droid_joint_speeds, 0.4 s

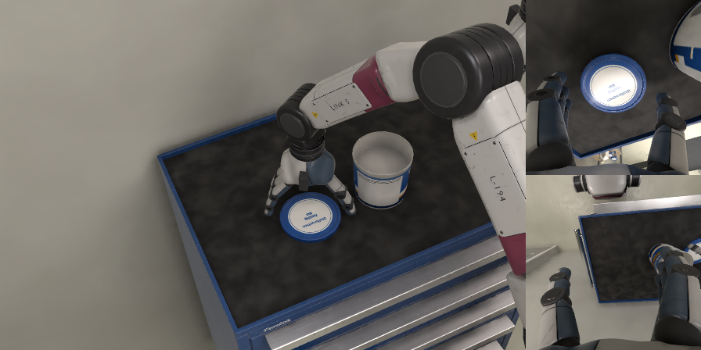R joints 155 -3 46 85 -19 -73 -41, 460 26 245, 0 0 -100, 0 100 0, 126, tips 0 -75 145, 23 74 147, 0 74 147, -23 74 147. L joints 138 0 -21 92 21 -46 26, 552 369 41, 0 0 -100, -56 -83 0, 126, tips 0 76 145, 23 -74 147, 0 -74 147, -23 -74 147. Torso joints 230. Camera -146 671 982, 64 -20 -75, -39 -92 -9

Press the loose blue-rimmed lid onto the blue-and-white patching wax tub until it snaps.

[0.00, 0.00, 0.00, 0.00, 0.00, 0.00, 0.00, 0.00, 0.000, 0.000, 0.000, 0.000, 0.000, 0.000, 0.000, 0.000, 0.000, 0.000, 0.000, 0.000, -0.04, 0.01, 0.01, 0.01, 0.00, 0.04, -0.01, 0.00, 0.000, 0.000, 0.000, 0.000, 0.000, 0.000, 0.000, 0.000, 0.000, 0.000, 0.000, 0.000, 0.000]
